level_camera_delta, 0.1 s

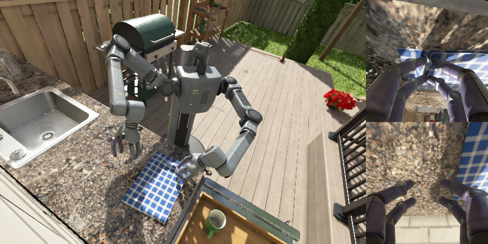R -192 774 505, -19 93 -33, 87 0 -50, 53, tips 22 -36 176, 22 36 176, -22 36 176, -22 -36 176. L 113 833 483, -42 88 21, -40 2 -91, 8, tips 22 15 176, 22 -11 177, -22 -8 177, -22 8 177. Camera 864, 10 69 71, 99 -14 0

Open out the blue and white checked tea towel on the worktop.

R500500499500500500501t500500500i500500500m500500500r500500500 L499503497500500500499t500500501i500501499m500504499r500496499
